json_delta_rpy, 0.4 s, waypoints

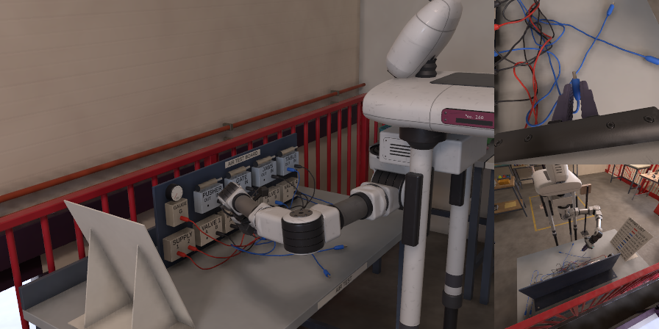R 626 69 108, 0 -64 -77, -100 -1 1, 12. Base. Camera -361 1349 824, 61 -74 -29, -78 -62 -4

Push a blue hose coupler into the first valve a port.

{"arm": {"position": {"x": 48.5, "y": 17.6, "z": 2.5}, "rotation": {"roll": 0.1, "pitch": -0.5, "yaw": 34.6}, "grip": 0.00}, "base": {"forward": 0.2, "left": 0.0, "turn_left": 0.0}}
